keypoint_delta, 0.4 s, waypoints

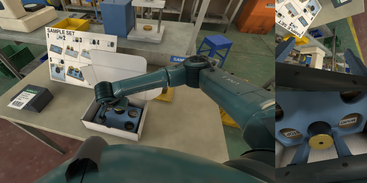R -87 502 347, 9 92 38, -97 0 24, 49. L -410 93 353, -35 78 52, -84 -1 -55, 110. Base. Head -17 49. Camera 549, 0 75 66, 100 0 0

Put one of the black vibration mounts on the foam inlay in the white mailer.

R500508500491500502509500498 L500500500500500500500500500 B500500500
